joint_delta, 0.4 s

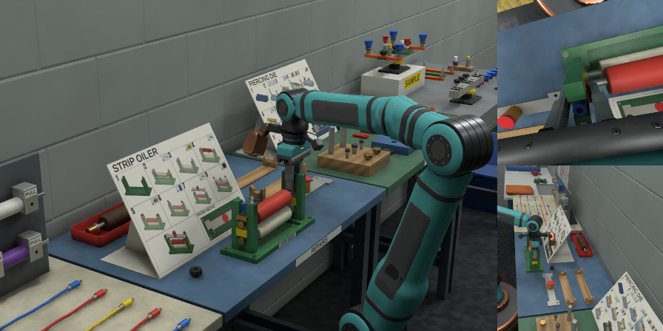R joints 37 -25 124 0 82 -22, 330 -201 936, 0 0 -100, 25 97 0, 30. Base. Camera -169 1783 1724, 28 -90 -34, -95 -30 0

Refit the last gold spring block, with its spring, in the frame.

R501500502500497498470
